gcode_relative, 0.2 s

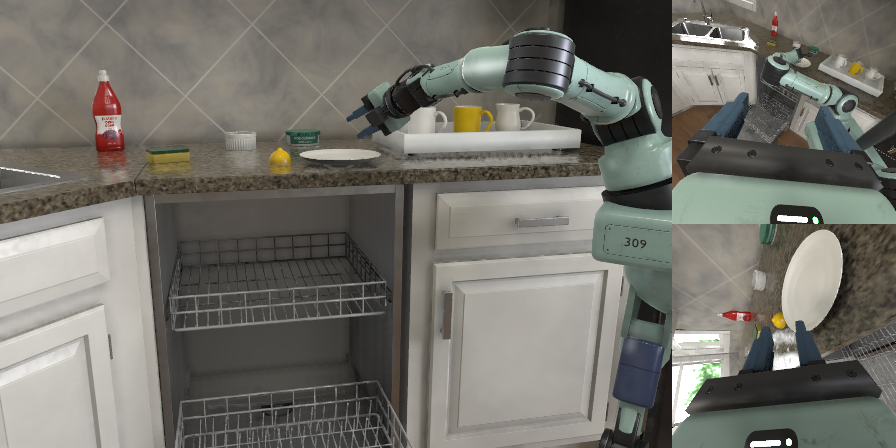R 58 -698 829, -29 -87 -39, -30 47 -83, 33. L 316 56 1070, -20 -94 -29, -98 21 -2, 94. Camera 1201 8 946, -80 -54 -25, -56 83 -1

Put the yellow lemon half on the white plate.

T1 G91 G1 X-0.2 Y-12.6 Z2.4 A1.7 B5.0 C5.8 S37.8
